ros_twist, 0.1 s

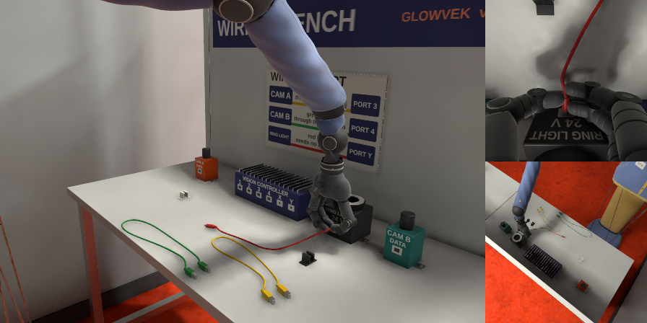R 866 -569 37, 8 0 -100, 5 100 1, 2, tips 0 -14 158, 15 7 161, -15 13 161. Base. Camera 36 -1150 518, 63 73 -28, 76 -65 1

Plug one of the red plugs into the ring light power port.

twist: {linear: {x: 0.000, y: 0.000, z: 0.000}, angular: {x: 0.00, y: 0.00, z: 0.00}}
gripper: {position: 0.000}
thumb: {thumb_x: 0.000, thumb_y: 0.000, thumb_z: 0.000}
index: {index_x: 0.000, index_y: 0.000, index_z: 0.000}
middle: {middle_x: 0.000, middle_y: 0.000, middle_z: 0.000}
cmd_vel: {linear: {x: 0.000, y: 0.000}, angular: {z: 0.00}}
